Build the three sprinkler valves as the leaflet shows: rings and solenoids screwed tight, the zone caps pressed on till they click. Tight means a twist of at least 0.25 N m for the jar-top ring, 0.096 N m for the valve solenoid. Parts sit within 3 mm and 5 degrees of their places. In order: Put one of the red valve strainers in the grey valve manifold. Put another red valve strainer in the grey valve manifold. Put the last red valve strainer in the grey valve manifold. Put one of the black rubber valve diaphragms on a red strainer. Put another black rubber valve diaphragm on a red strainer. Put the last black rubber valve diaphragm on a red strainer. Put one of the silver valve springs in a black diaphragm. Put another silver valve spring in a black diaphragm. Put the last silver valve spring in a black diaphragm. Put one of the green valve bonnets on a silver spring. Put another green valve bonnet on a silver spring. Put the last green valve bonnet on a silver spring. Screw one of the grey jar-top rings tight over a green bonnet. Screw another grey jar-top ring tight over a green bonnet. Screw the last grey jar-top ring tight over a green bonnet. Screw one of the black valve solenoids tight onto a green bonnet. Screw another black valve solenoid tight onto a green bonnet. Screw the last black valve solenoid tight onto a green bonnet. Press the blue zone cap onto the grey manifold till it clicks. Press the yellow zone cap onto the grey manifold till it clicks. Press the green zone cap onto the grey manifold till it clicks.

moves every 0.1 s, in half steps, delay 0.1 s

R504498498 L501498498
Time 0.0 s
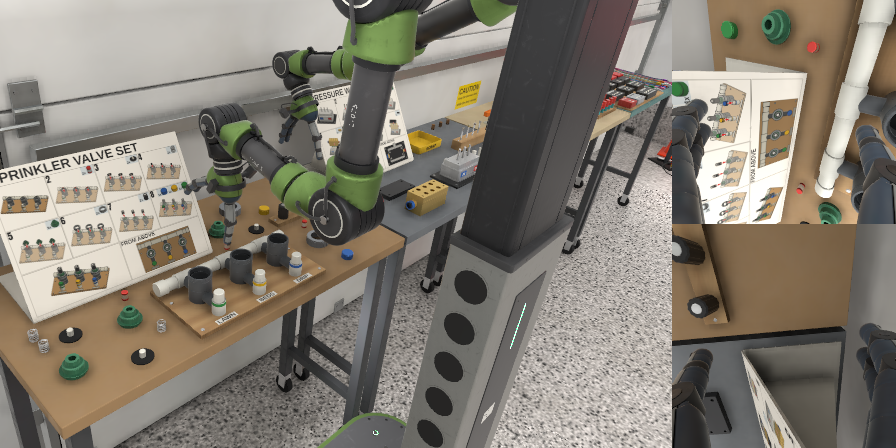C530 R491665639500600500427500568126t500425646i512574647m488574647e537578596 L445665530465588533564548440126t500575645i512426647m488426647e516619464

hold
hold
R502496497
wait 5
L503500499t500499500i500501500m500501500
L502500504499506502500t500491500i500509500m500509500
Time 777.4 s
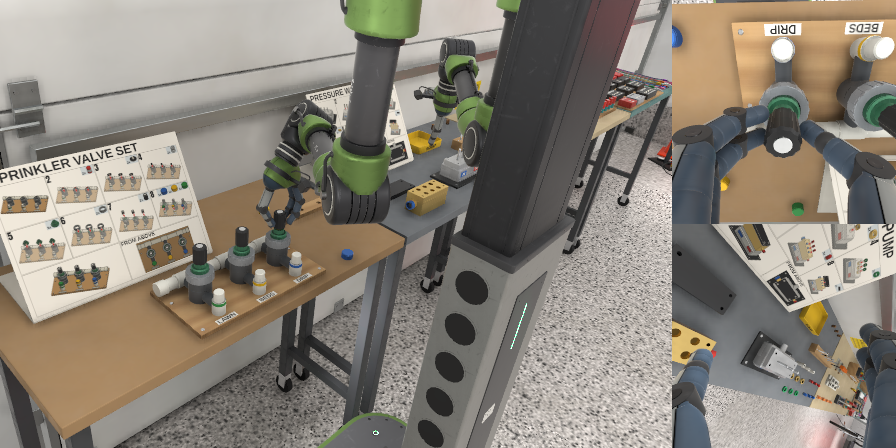C530 R582634644492571570492429570126t500425646i512574647m488574647e594610536 L484667535501600500424500434025t500521645i512480646m488480647e518610463

Lt500492498i500505499m500506499
Lt500490497i500507498m500508498
hold
Li500505499
Lt500493498
L501498498500502500500
L501498498500514500500
L501498498500528500500
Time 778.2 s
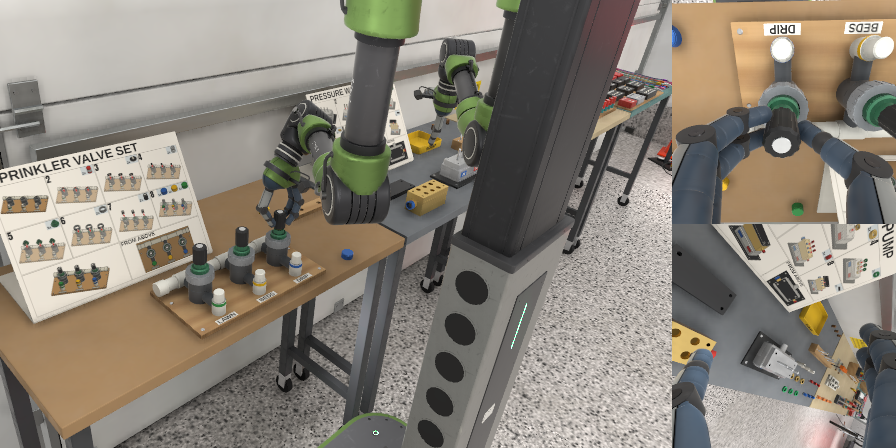C530 R582634644492571570492429570126t500425646i512574647m488574647e594610536 L483667535501600499424500435021t500519645i512481646m488481646e518610463

L501498498500550500500
L501498498502570501500
L501498498502588501500
L501498498502602501500
L502498497500610500500
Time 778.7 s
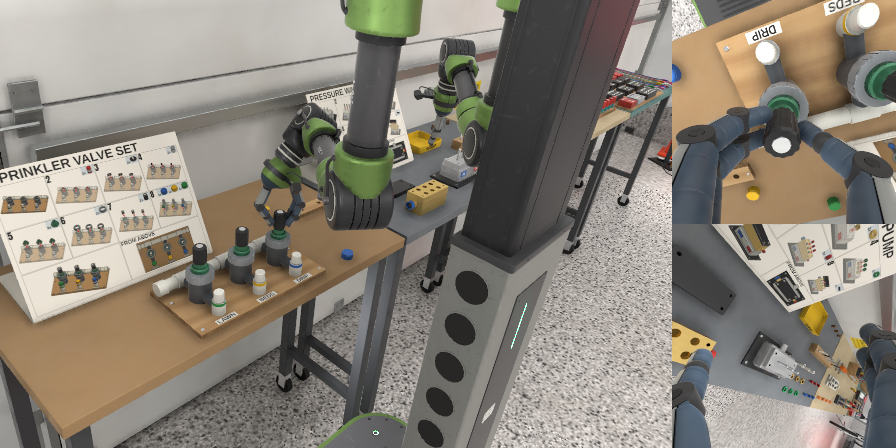C530 R582634644492571570492429571126t500425646i512574647m488574647e594610536 L483667535501600499406501466021t500519645i512481646m488481646e520610457

L502498497502614501500
L502498497502616501500
L502498497502614501500
L502498497502604501500
L500498496503592502500
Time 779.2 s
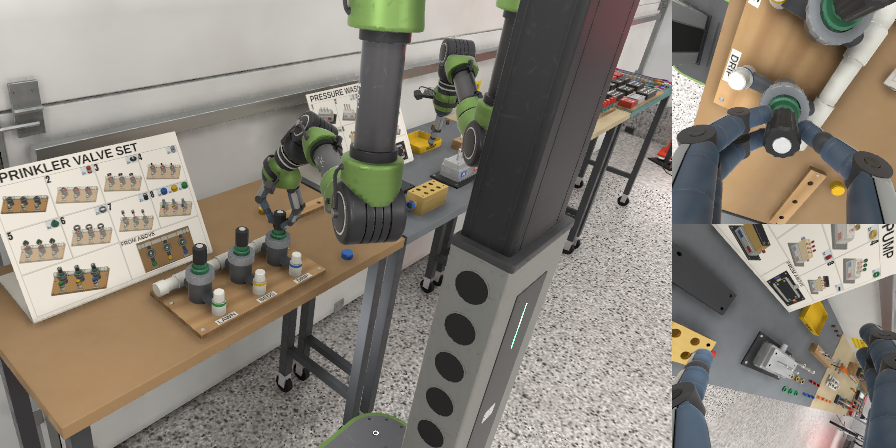C530 R582634644492571570492430571126t500425646i512574647m488574647e594610536 L484667535501600498410501543021t500520645i512482646m488482646e523608445

L500498496503572502500
L500498496502552501500
L500498496502532501500
hold
L500498496
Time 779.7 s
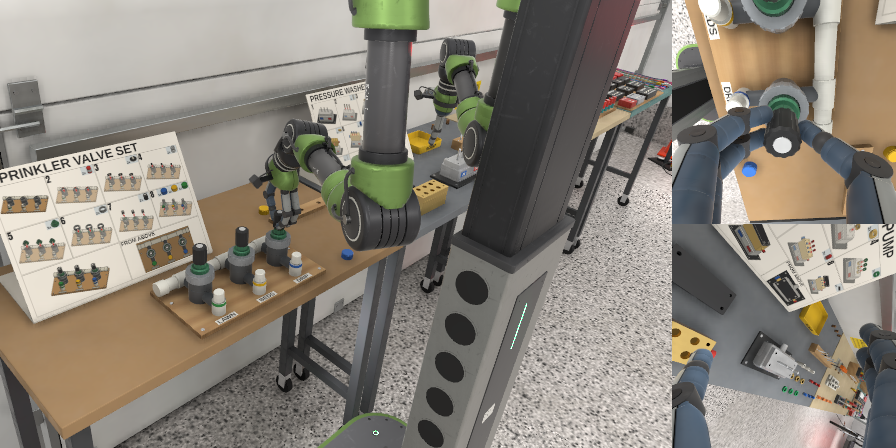C530 R582634644492571570492430571126t500425646i512574647m488574647e594610536 L484667535499600499441500580021t500520645i512482646m488482646e527607441

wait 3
Lt500496499i500502499m500503499
Lt500501500i500501500m500501500
Lt500502500i500498500m500498500
Lt500503500i500497500m500497500
Lt500503500i500495500m500496500
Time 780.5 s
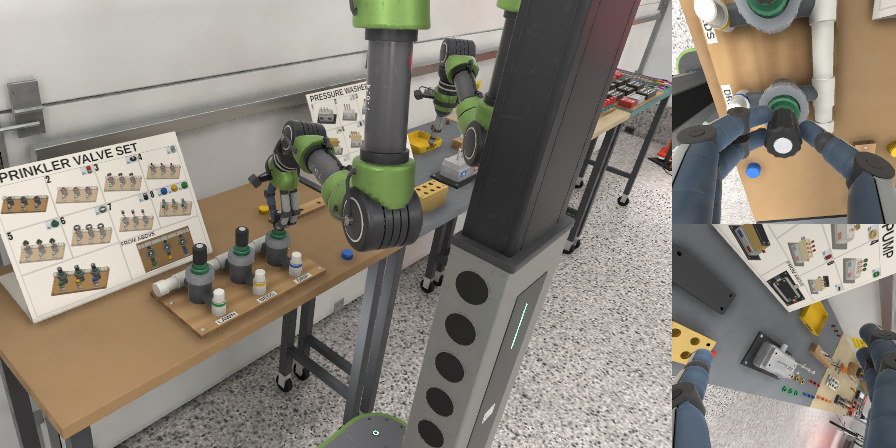C530 R582634644492571570492429570126t500425646i512574647m488574647e594610536 L483667535499600500443500582025t500522645i512481646m488480646e527607441

Lt500507500i500491500m500492500
Lt500507500i500492500m500492500
hold
Li500497500
Lt500501500
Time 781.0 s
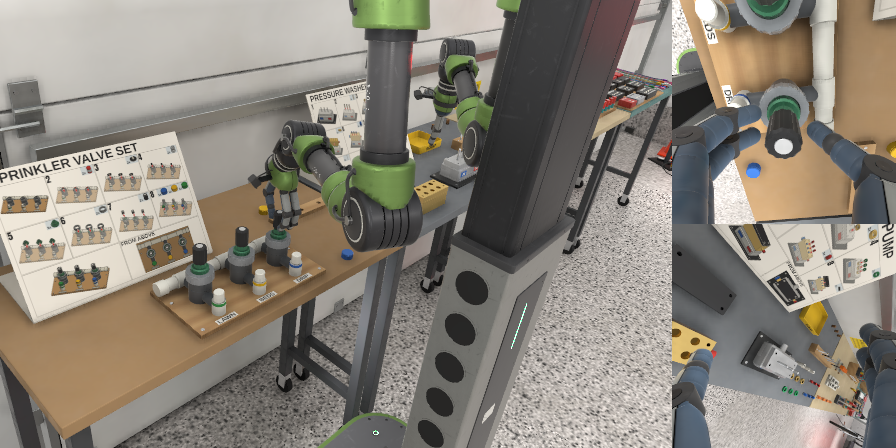C530 R582634644492571570492429570126t500425646i512574647m488574647e594610536 L483667535499600500443500582042t500530645i512471646m488471646e528607441

L501500498500492500500
L501500498500476500500
L501500498500450500500
L501500498500420500500
L501500498500394500500
L500498500500376500500
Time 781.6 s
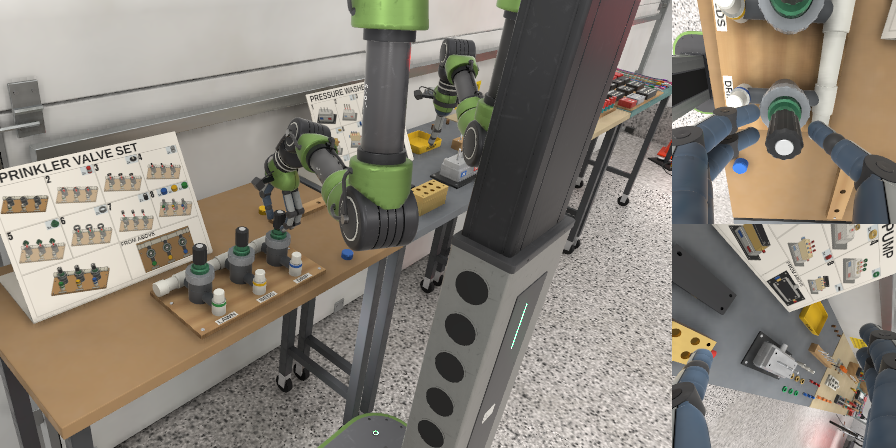C530 R582634644492571570492429570126t500425646i512574647m488574647e594610536 L484667534500600499425501567043t500530645i512471646m488471646e526607442

L499496502502364501500
L498496503501360503500
L499496502499366502500
L500498500497380501500
L501498498497402501500
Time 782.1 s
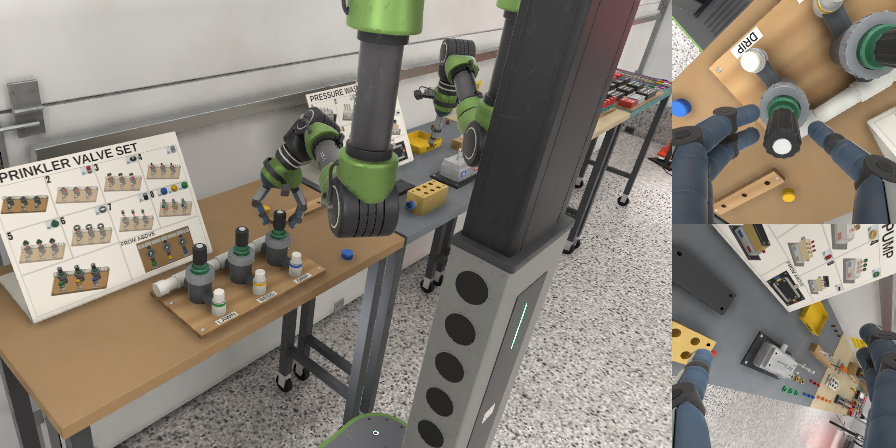C530 R582634644492571570492429570126t500425646i512574647m488574647e594610536 L483667535501600500402501482043t500530645i512471646m488471646e521610454

L501498498497426501500
L501498498498450499500
hold
L501498498500488500500
hold
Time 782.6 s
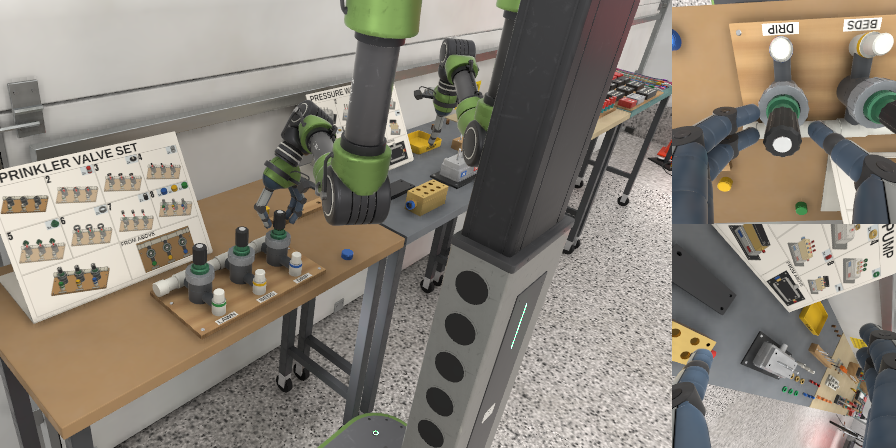C530 R582634644492571570492429570126t500425646i512574647m488574647e594610536 L483667535500600500424500435043t500530645i512471646m488471646e518610463

hold
hold
Lt500496500i500503500m500503500
Lt500489500i500511500m500511500
Lt500489500m500511500
L499500497t500499500i500501500m500501500
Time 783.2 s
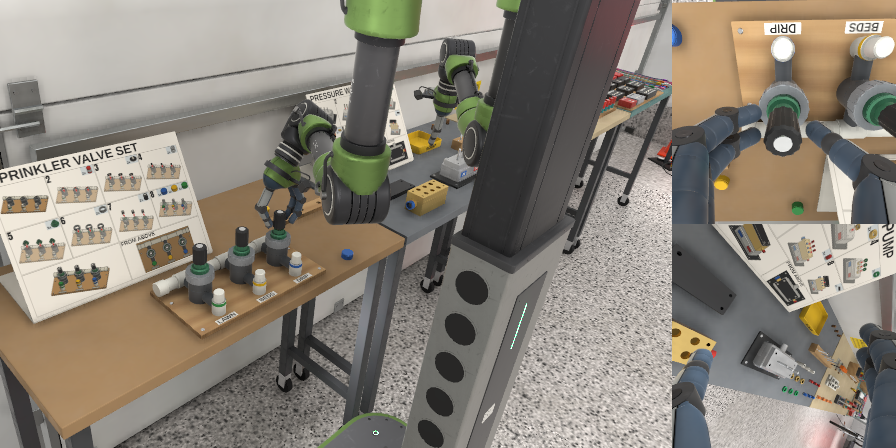C530 R582634644492571570492430571126t500425646i512574647m488574647e594610536 L484667535500600500425500434035t500526645i512474646m488474646e518610463

Lt500495498i500503499m500503499
Lt500491497i500506498m500506498
L501500498
hold
hold
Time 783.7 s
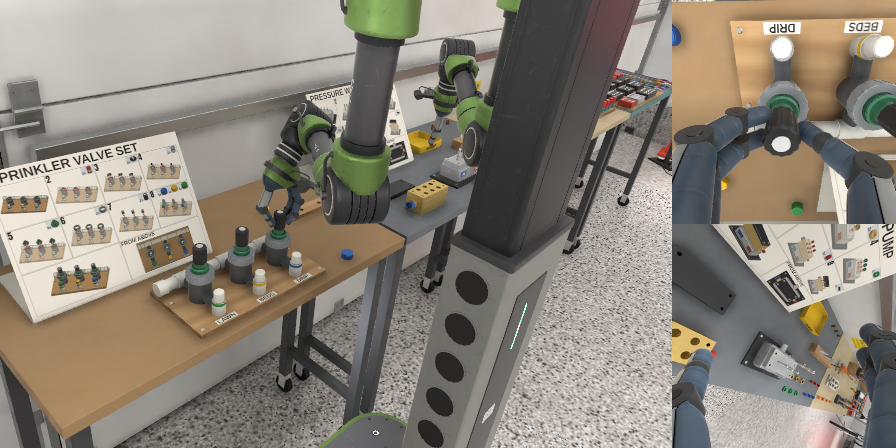C530 R582634644492571570492429570126t500425646i512574647m488574647e594610536 L483667535500600500425500434021t500519644i512481646m488481645e518610463

hold
L501500498500502500500
L501500498500514500500
L501500498500528500500
L501498498500550500500
L504498498500570500500
L504500498500588500500
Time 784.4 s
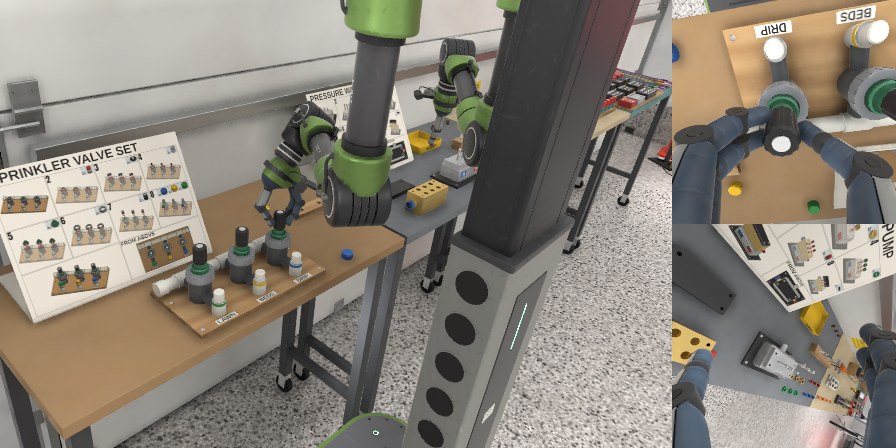C530 R582634644492571570492430571126t500425646i512574647m488574647e594610536 L483667535501600499414500449021t500519644i512481646m488481645e519610461

L502500497500602500500
L502500497500610500500
L502498497502616501500
L503498495502616501500
L503498495502614501500
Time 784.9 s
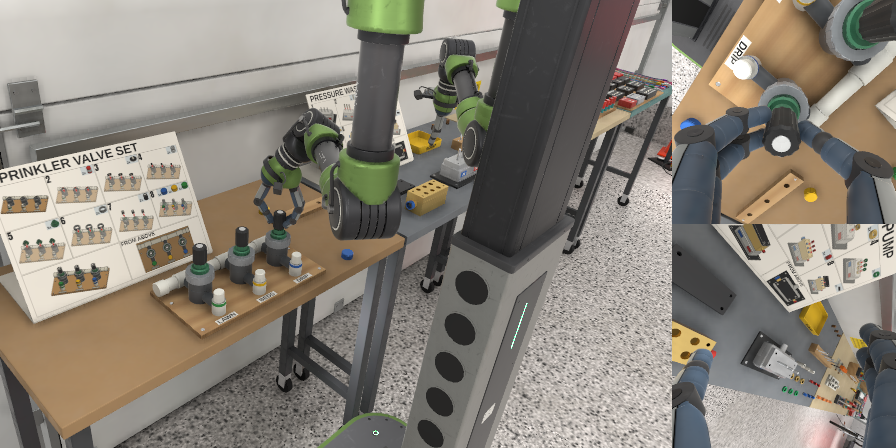C530 R582634644492571570492430571126t500425646i512574647m488574647e594610536 L483667535501600499402501520021t500519644i512481646m488482645e522609450

L503500495502604501500
L500500496502592501500
L500498496502572501500
L500498496502552501500
L500498496503532499500
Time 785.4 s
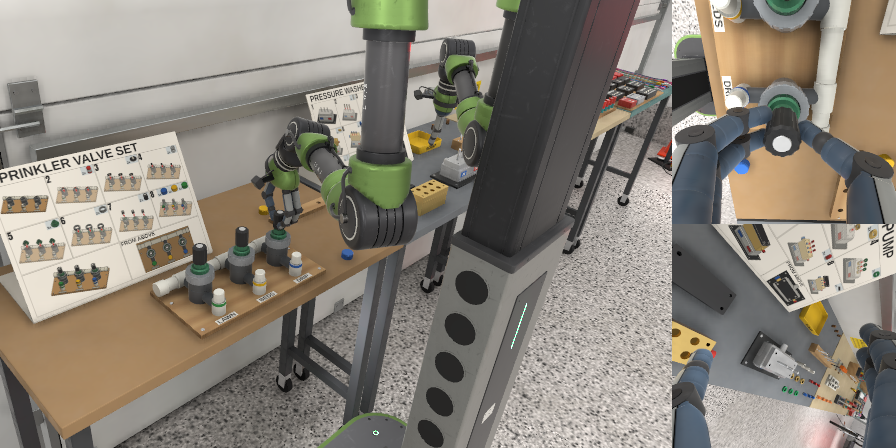C530 R582634644492571570492430571126t500425646i512574647m488574647e594610536 L484667535500600499435501576021t500520645i512481645m488482645e526607442

hold
hold
hold
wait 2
Lt500496499i500502500m500501500
Lt500501500i500501500m500501500
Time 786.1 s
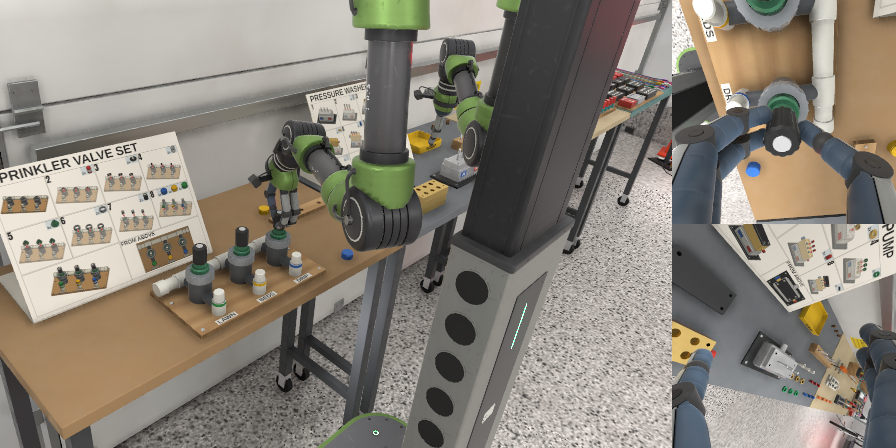C530 R582634644492571570492430571126t500425646i512574647m488574647e594610536 L484667535500600500443500582022t500520645i512481646m488481646e527607441

Lt500502500i500499500m500499500
Lt500503500i500497500m500497500
L500500496t500503500i500496500m500496500
Lt500508500i500492500m500491500
Li500493500
Li500494500
Li500497501m500497501
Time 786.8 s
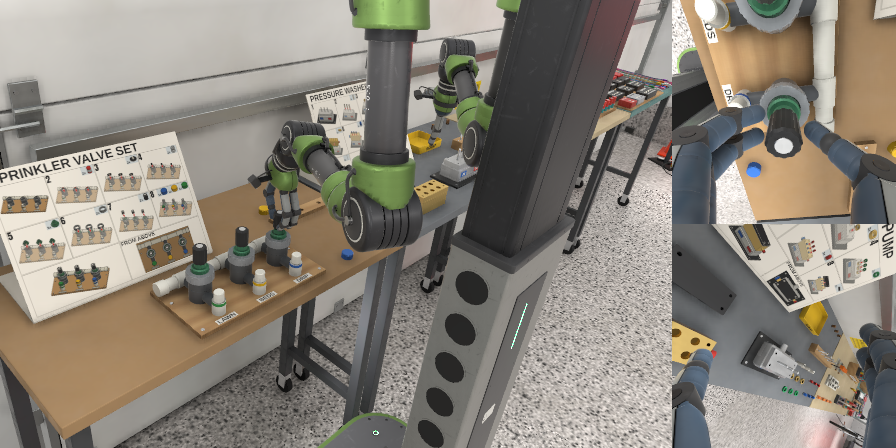C530 R582634644492571570492429570126t500425646i512574647m488574647e594610536 L484667535500600500443500582038t500528645i512474646m488474646e528607441

hold
L501500498500492500500t500501501
L501500498500476500500
L501500498500450500500
L501498498500420500500
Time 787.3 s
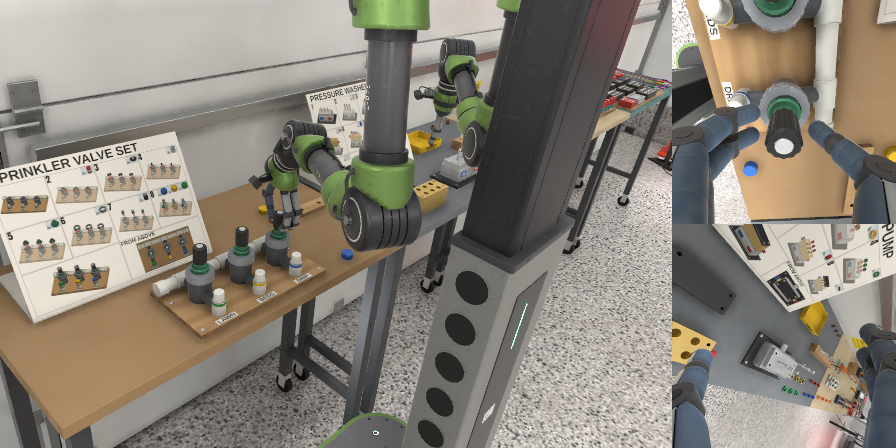C530 R582634644492571570492429570126t500425646i512574647m488574647e594610536 L484667535500600499437500578043t500531646i512471647m488471647e527607441

L501498498499394502500i500499500
L500498500499376502500
L499498502501364503500
L497498501501360503500
L497496501499366502500
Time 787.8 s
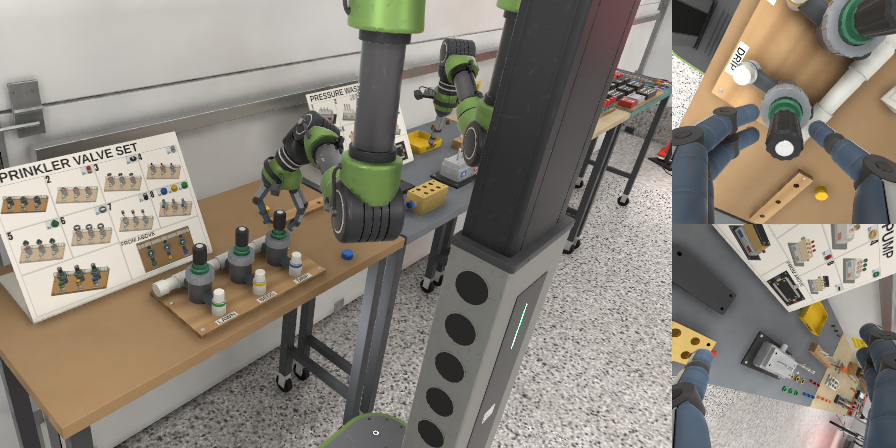C530 R582634644492571570492429570126t500425646i512574647m488574647e594610536 L484667534501600500401501511044t500531646i512470647m488471647e522609448

L500498500499380502500
L500498500497402501500
L501498498497426501500
L501498498498450499500
hold
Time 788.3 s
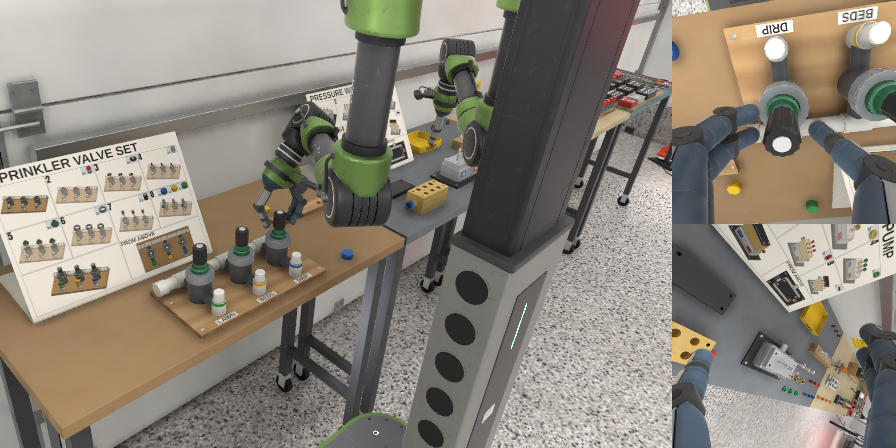C530 R582634644492571570492430571126t500425646i512574647m488574647e594610536 L483667535500600500419500441044t500531646i512470647m488471647e519610461

hold
hold
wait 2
Lt500491500i500509500m500509500
Lt500487500i500512500m500512500
Lt500498499i500502499m500502499
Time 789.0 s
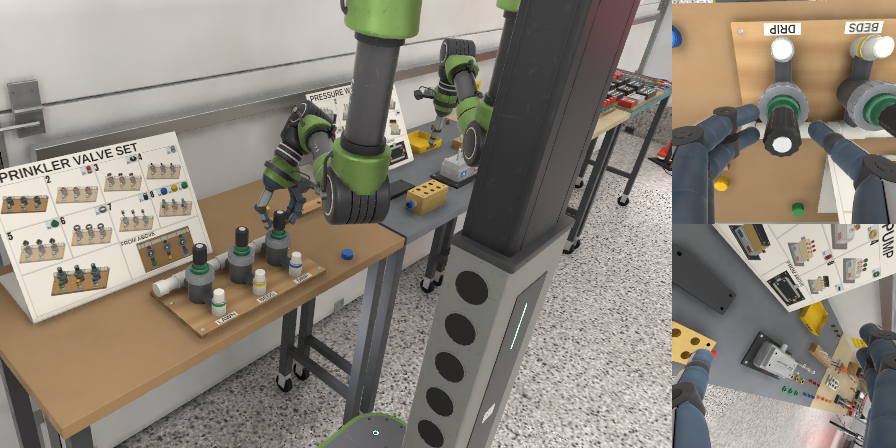C530 R582634644492571570492429571126t500425646i512574647m488574647e594610536 L483667535501600500424500435040t500529646i512472647m488472647e518610463

Lt500494498i500505499m500505499
Lt500498500i500501500m500501500
Lt500494499i500505499m500505499
Lt500493498i500505499m500505499
Lt500491497i500506498m500506498
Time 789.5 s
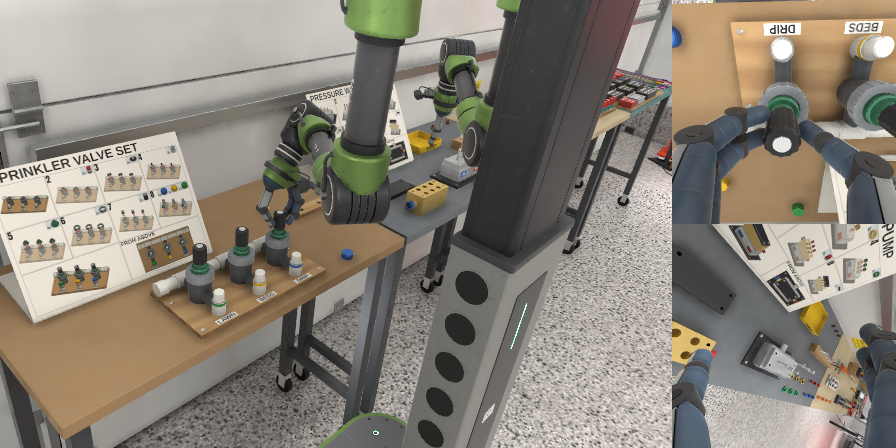C530 R582634644492571570492429570126t500425646i512574647m488574647e594610536 L483667535501600499424500435022t500520645i512481646m488481646e518610463

L501500498
hold
L501500498500506500500
L501498498500518500500
L503498499500538500500
L503498499502560501500
L503498499502580501500
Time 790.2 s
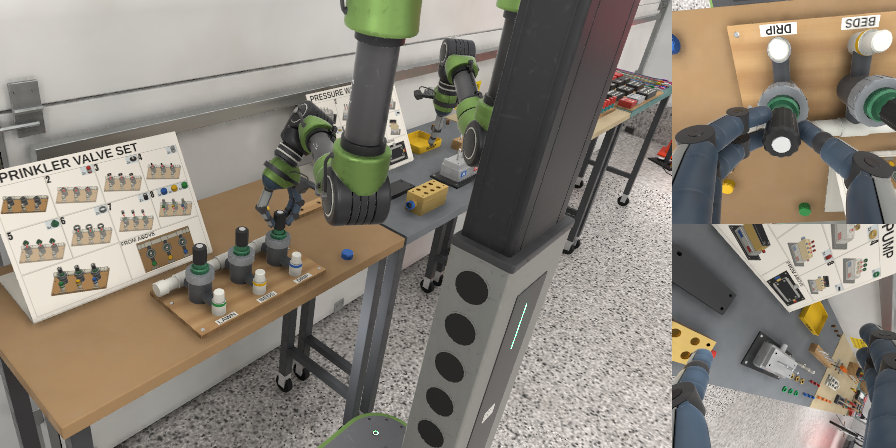C530 R582634644492571570492429570126t500425646i512574647m488574647e594610536 L483667535501600499419500442021t500519645i512481646m488481646e519610462

L504500498502596501500
L504498498500608500500
L502498497500614500500
L502498497502616501500
L502498497502616501500
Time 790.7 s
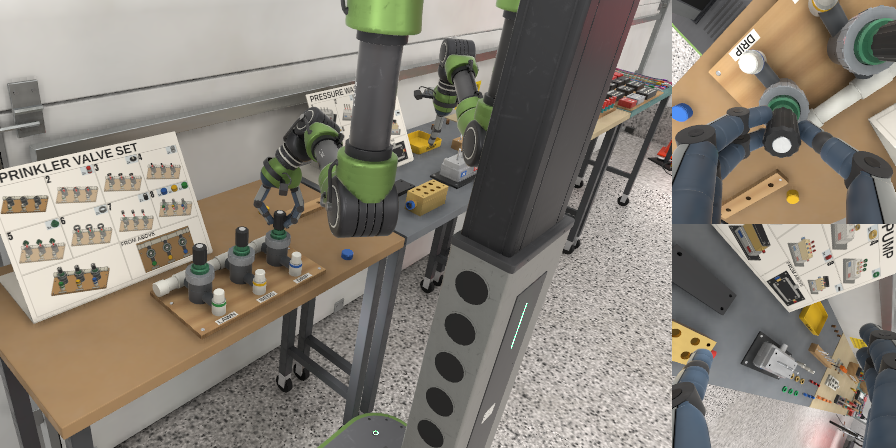C530 R582634644492571570492429570126t500425646i512574647m488574647e594610536 L483667535501600499400501503021t500520645i512481646m488482646e521609451

L502498497502610501500
L502498497502600501500
L500498496503582502500
L500498496503564502500
L500498496503542502500
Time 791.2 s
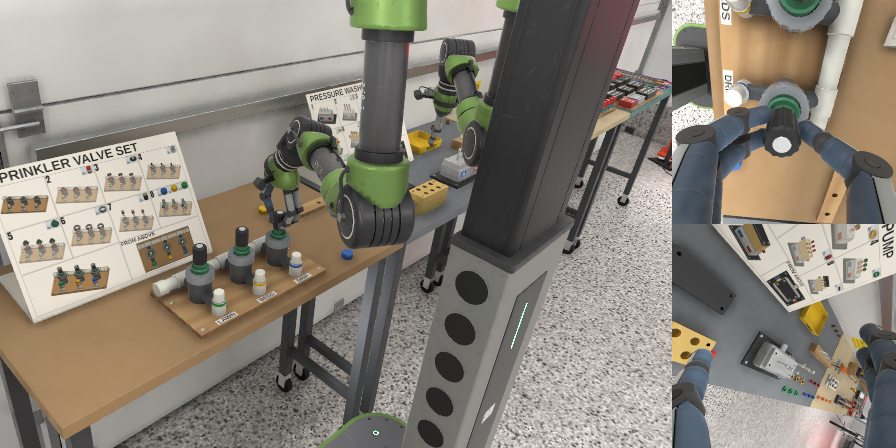C530 R582634644492571570492430571126t500425646i512574647m488574647e594610536 L484667535500600498428501570021t500520645i512482646m488482646e526608442

L500498496502524501500
hold
hold
hold
hold
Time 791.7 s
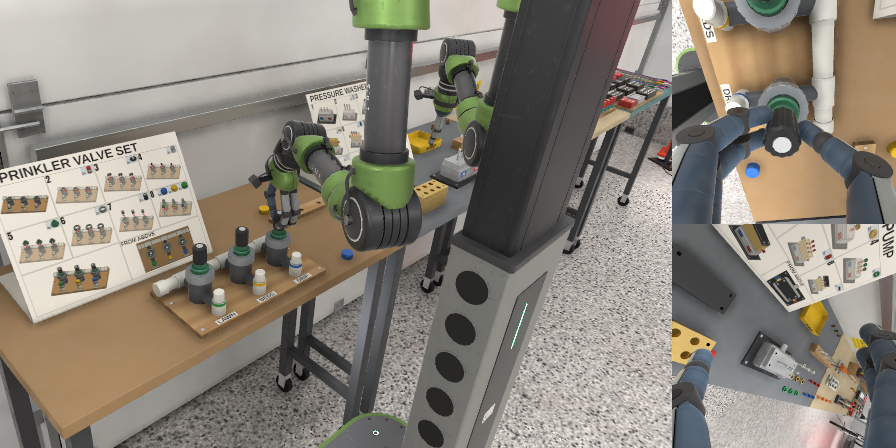C530 R582634644492571570492430571126t500425646i512574647m488574647e594610536 L484667535499600500443500582021t500520645i512482646m488482646e527607441

Lt500494498i500503499m500503499
Lt500498500i500501500m500501500
Lt500501500i500499500m500499500
Lt500502500i500498500m500498500
Lt500503500i500496500m500497500
Lt500504500i500495500m500496500
Lt500508500i500492500m500492500
Lm500492500
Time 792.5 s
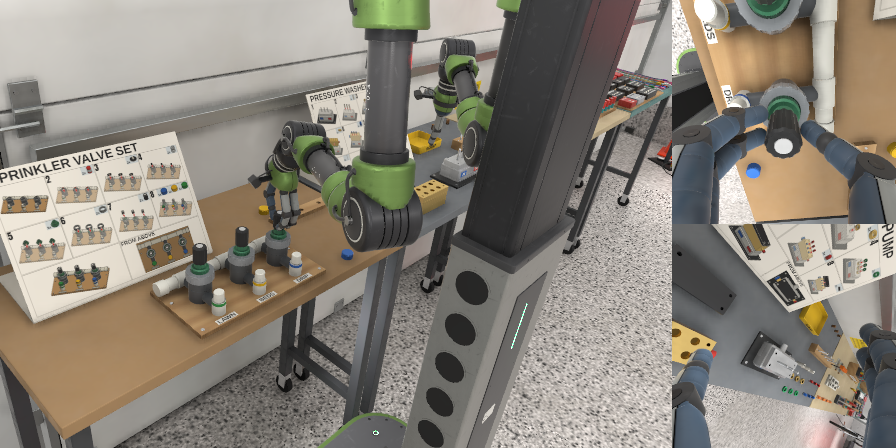C530 R582634644492571570492429570126t500425646i512574647m488574647e594610536 L483667535499600500443500582033t500526645i512476646m488476646e527607441

Li500495501
hold
L501500498500498500500
L501500498500484500500i500499500
L501500498500464500500
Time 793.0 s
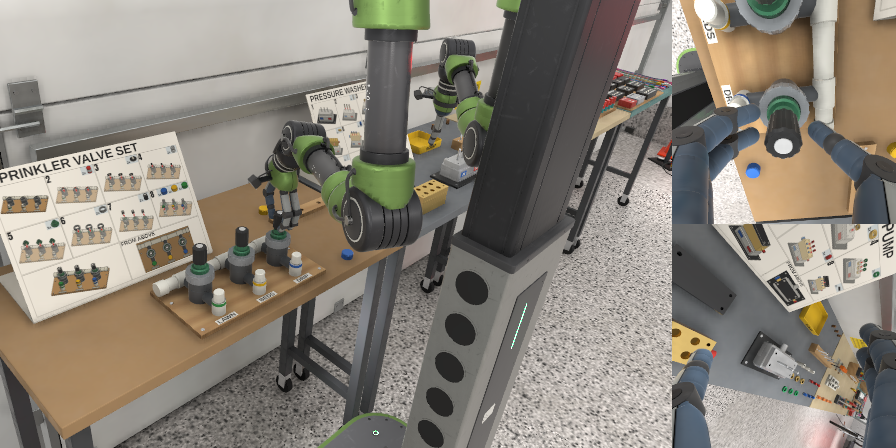C530 R582634644492571570492429570126t500425646i512574647m488574647e594610536 L483667535499600500441500581043t500531645i512471647m488471646e527607441

L502500497500434500500
L502500497500408500500
L501498498500384500500
L499496502502370501500
L499498502501362503500
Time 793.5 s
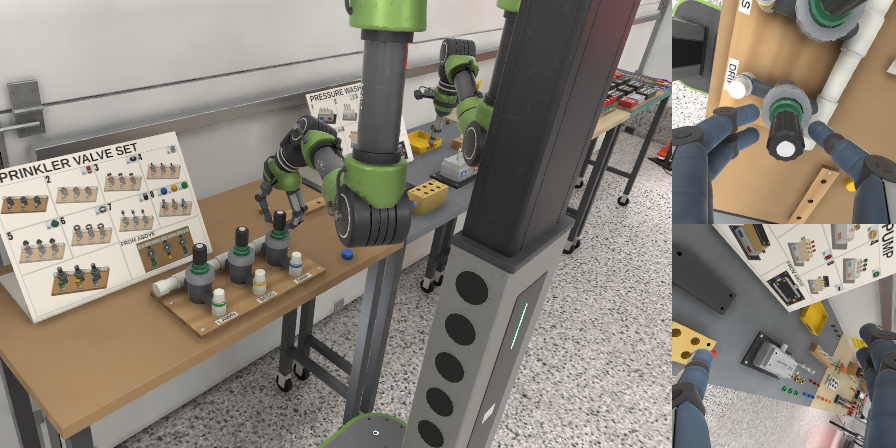C530 R582634644492571570492429570126t500425646i512574647m488574647e594610536 L484667534501600499408501539043t500531645i512470647m488471646e524608444

L499498502499360502500
L499498502499372502500
L500496500497388501500
L501496498497414501500
L501498498498438499500
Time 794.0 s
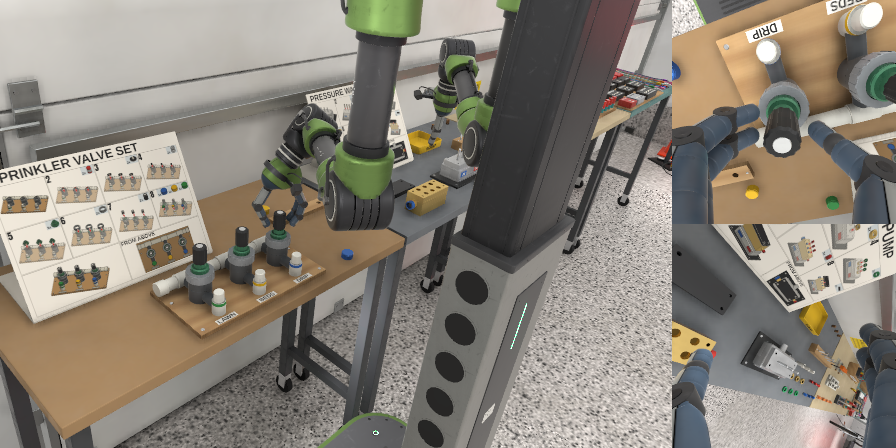C530 R582634644492571570492430571126t500425646i512574647m488574647e594610536 L483667535500600500415500448043t500531645i512470647m488471646e519610460

L501498498498464499500
hold
hold
L500500496500498500500
hold
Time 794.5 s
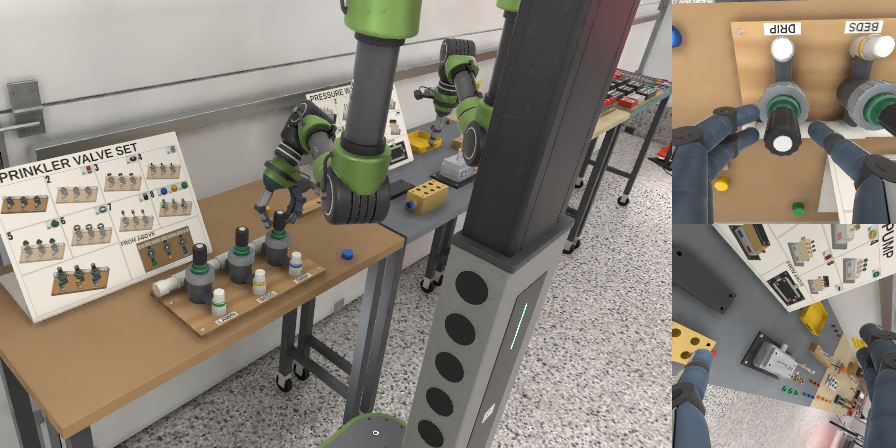C530 R582634644492571570492429570126t500425646i512574647m488574647e594610536 L483667535500600500424500435043t500531645i512470647m488471646e518610463

hold
L501498498
hold
hold
L501498498
hold
L501498498
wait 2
Lt500492500i500508500m500508500
Lt500488500i500512500m500511500
L501500498i500511500m500511500
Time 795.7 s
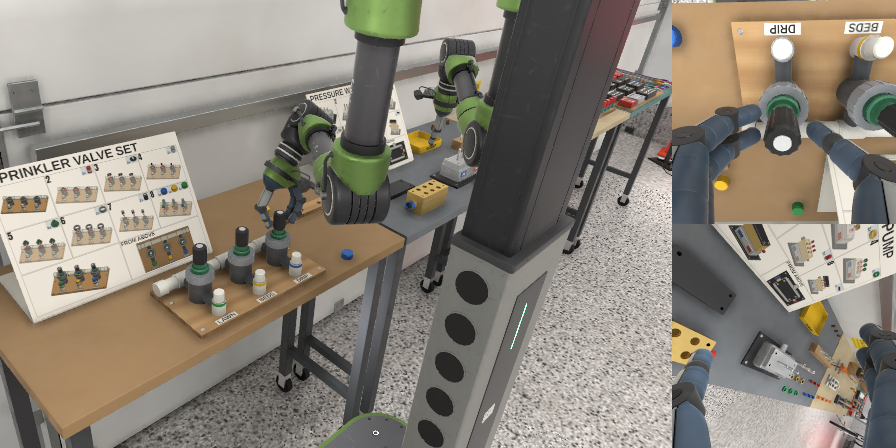C530 R582634644492571570492429570126t500425646i512574647m488574647e594610536 L484667535500600500424500435036t500527645i512474647m488474646e518610463

Lt500497499i500503499m500502500
Lt500495498i500504499m500503499
Lt500492497i500505498m500504498
hold
Li500505499m500505499
L501498498500506500500
L501498498500520500500t500493498
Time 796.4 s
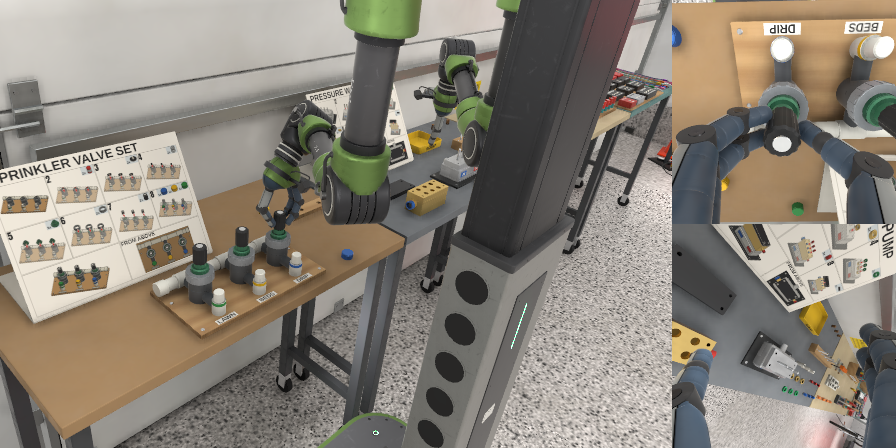C530 R582634644492571570492429570126t500425646i512574647m488574647e594610536 L483667535500600500424500435022t500520645i512481646m488481646e518610463

L501498498500540500500i500505498m500504499
L501500498500560500500
L501500498500580500500
L501500498500596500500
L502500497502606501500
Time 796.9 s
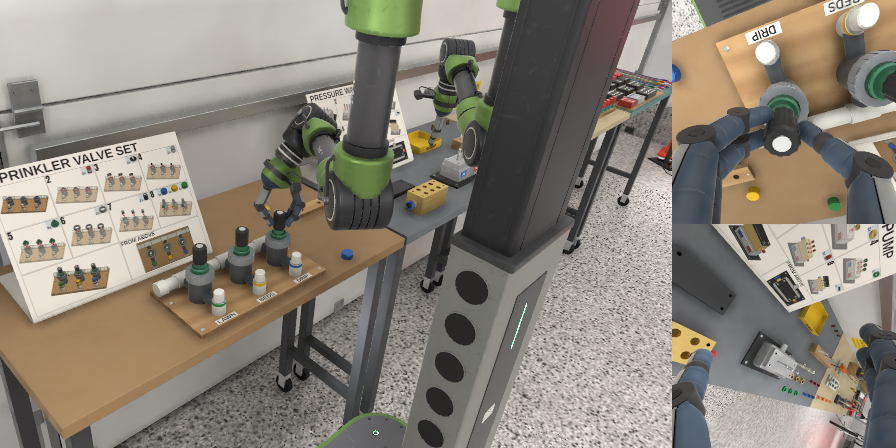C530 R582634644492571570492429570126t500425646i512574647m488574647e594610536 L483667535501600499404501473021t500520645i512481646m488482646e520610456

L502500497502612501500
L502500497502614501500
L502500497502616501500
L502500497502610501500
L502498497502600501500
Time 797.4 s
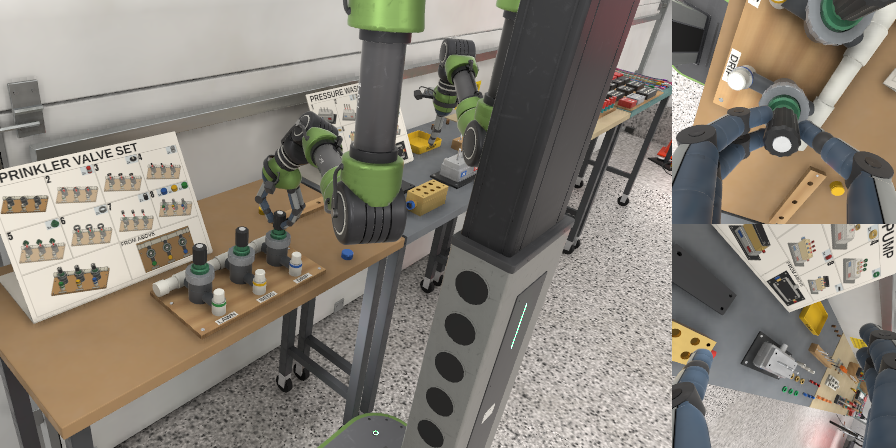C530 R582634644492571570492430571126t500425646i512574647m488574647e594610536 L484667535501600498410501543021t500520645i512482646m488482646e523608446

L500498496502582501500
L500498496502562501500
L500498496502542501500
hold
hold
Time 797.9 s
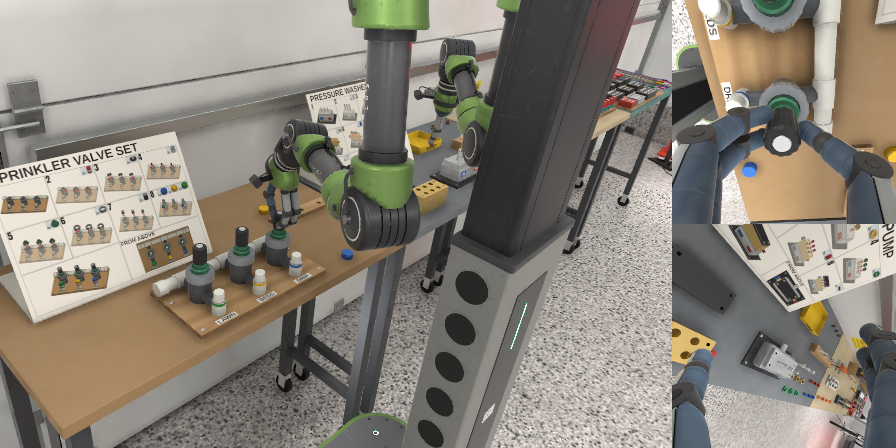C530 R582634644492571570492430571126t500425646i512574647m488574647e594610536 L484667535499600499441500581021t500520645i512482646m488482646e527607441

hold
hold
L500500496501500498500
hold
hold
hold
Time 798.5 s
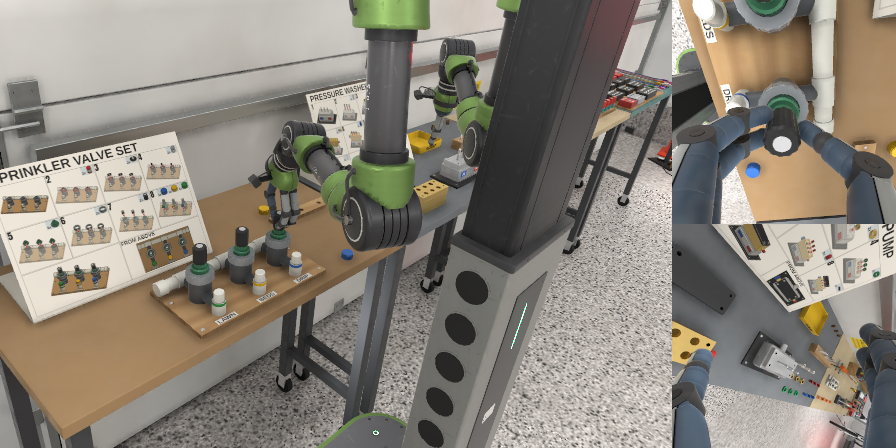C530 R582634644492571570492430571126t500425646i512574647m488574647e594610536 L484667535499600500443500582021t500520645i512482646m488482646e527607441

Lt500494498i500503499m500503499
Lt500498500i500501500m500501500
Lt500501500i500499500m500499500
Lt500502500i500498500m500498500
Lt500503500i500497500m500497500
Lt500504500i500495500m500496500
Lt500508500i500492500m500492500
Li500492500m500492500
hold
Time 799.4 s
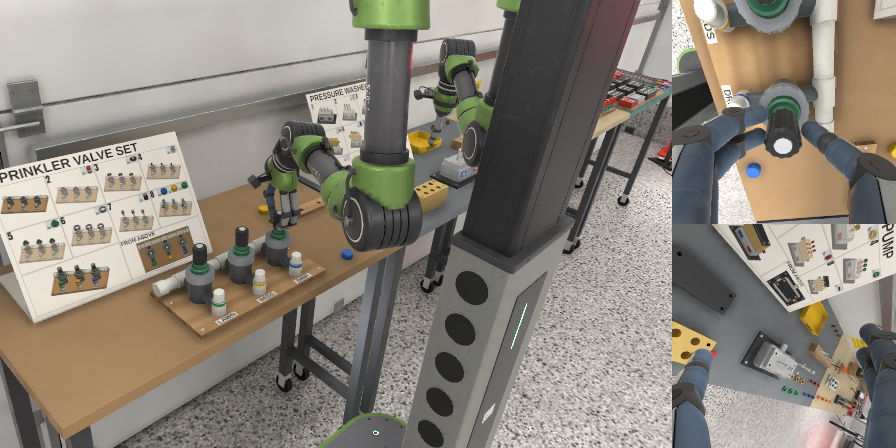C530 R582634644492571570492429570126t500425646i512574647m488574647e594610536 L483667535500600500443500582033t500526645i512476646m488476646e528607441

L501498498
L501498498500498500500
L502498497500484500500
L502500497500464500500i500500501
L502500497500434500500
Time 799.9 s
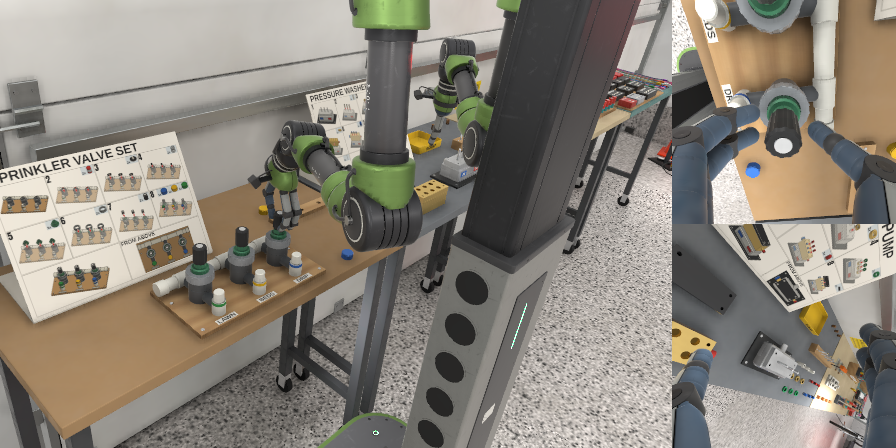C530 R582634644492571570492429570126t500425646i512574647m488574647e594610536 L483667535500600500441500581043t500530645i512471646m488470646e527607441

L501498498500408500500
L500498500499384502500
L499498502499370502500
L500498504501362503500
L499496502501360503500
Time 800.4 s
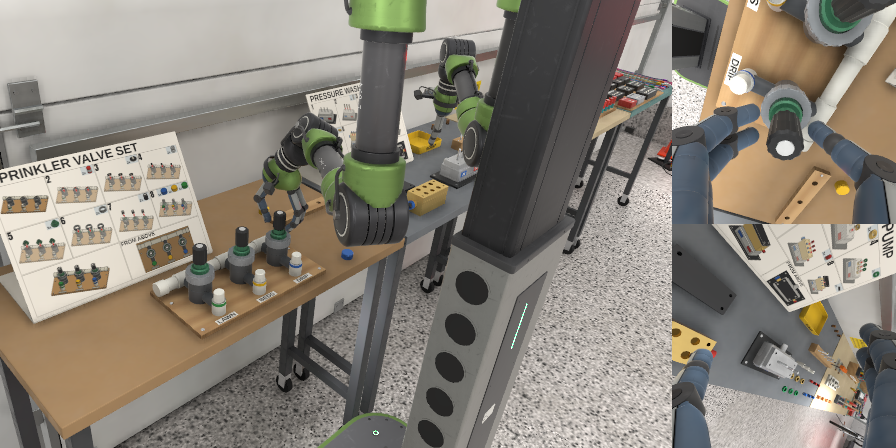C530 R582634644492571570492429570126t500425646i512574647m488574647e594610536 L484667534501600499402501521043t500530645i512471647m488470646e522609449

L499496502499372502500
L500496500497388501500
L501498498497414501500
L502500497497438501500
L502500497498464499500
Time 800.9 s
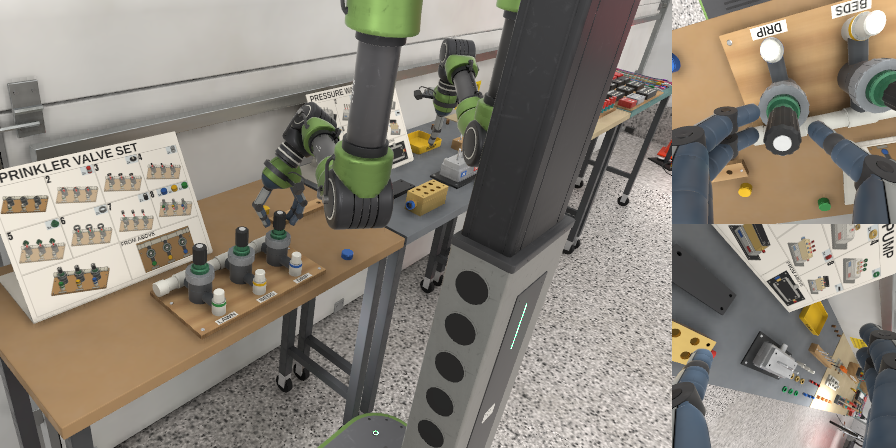C530 R582634644492571570492430571126t500425646i512574647m488574647e594610536 L483667535500600500415500448043t500530645i512471647m488470646e519610460

hold
hold
L499498497500498500500
hold
hold
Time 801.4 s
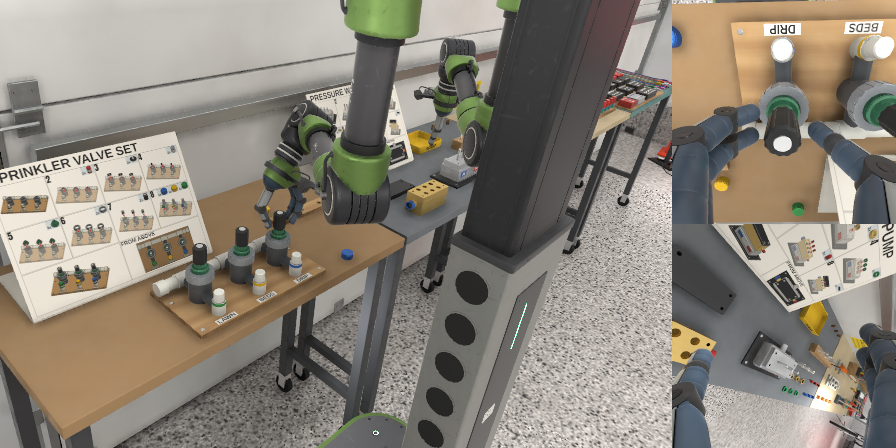C530 R582634644492571570492429570126t500425646i512574647m488574647e594610536 L483667535500600500424500435043t500530645i512471647m488470646e518610463

L501500498t500492501i500509500m500508501
Lt500489501i500512500m500511501
Lt500490500i500507500m500511500
Lt500496499i500504499m500504499
L501500498t500493497i500507498m500505498
Lt500491497i500509498m500506498
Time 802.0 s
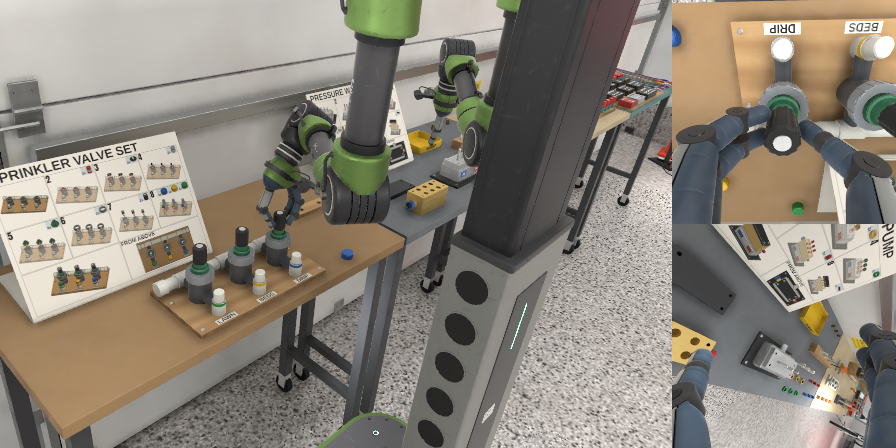C530 R582634644492571570492429570126t500425646i512574647m488574647e594610536 L483667535500600500424500435023t500520645i512481646m488481646e518610463

Li500507498
hold
L501498498500506500500
L501498498500520500500
L501498498500540500500
L501498498500560500500
L501498498500580500500
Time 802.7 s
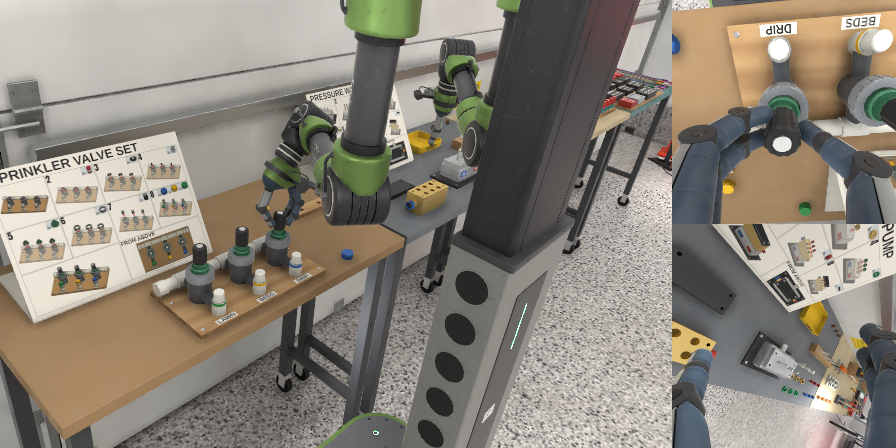C530 R582634644492571570492429571126t500425646i512574647m488574647e594610536 L483667535501600499419500442021t500520645i512482646m488482646e519610462

L501498498502596501500
L501498498502606501500
L502498497502612501500
L502498497502614501500
L502498497502614501500
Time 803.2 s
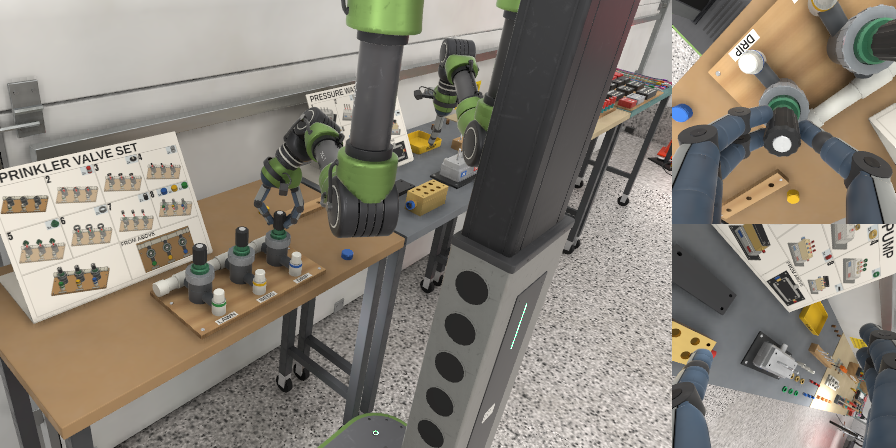C530 R582634644492571570492429570126t500425646i512574647m488574647e594610536 L484667535501600499400501504021t500520645i512482646m488482646e521609451

L502498497502610501500
L502498497502600501500
L502498497502582501500
L502498497502562501500
L502498497503542499500
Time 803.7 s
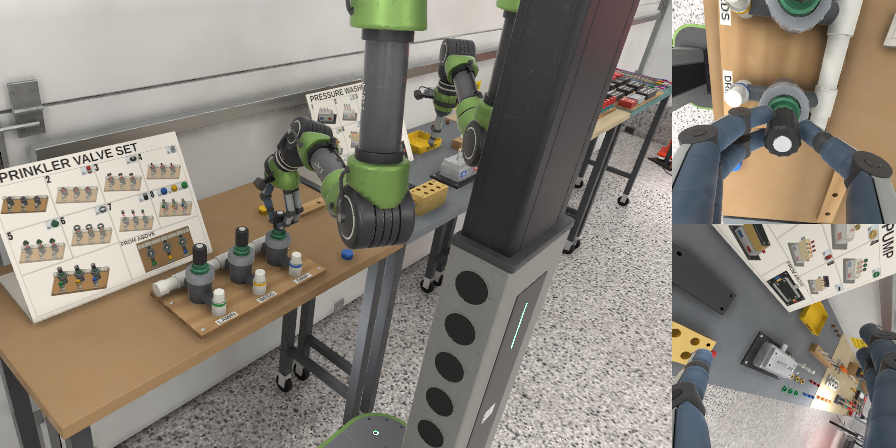C530 R582634644492571570492429571126t500425646i512574647m488574647e594610536 L484667535500600499432501573021t500520645i512482646m488482646e526607442

hold
hold
hold
hold
hold
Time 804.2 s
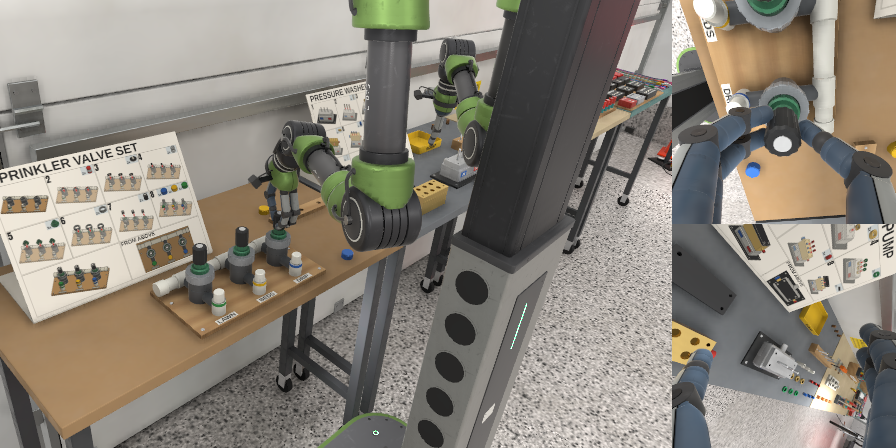C530 R582634644492571570492430571126t500425646i512574647m488574647e594610536 L484667535500600500443500582021t500520645i512482646m488482646e527607441

Lt500494498i500504499m500503499
Lt500498500i500501500m500501500
Lt500501500i500499500m500499500
Lt500502500i500498500m500498500
Lt500503500i500496500m500496500
L501500498t500504500i500495500m500495500
Lt500509499i500491500m500491500
Lt500507500i500492500
